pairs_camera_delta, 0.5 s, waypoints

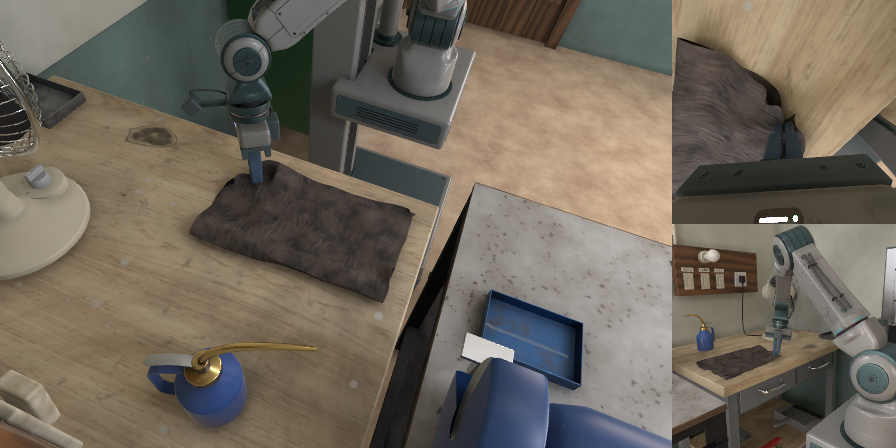R -145 -90 778, -5 71 70, -28 -68 68, 4. Camera 590, 8 -60 -79

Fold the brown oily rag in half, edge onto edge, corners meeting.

position x=+0 y=-25 z=-36 rotation rx=+7.2 ry=-1.3 rz=+1.7 grip=-1
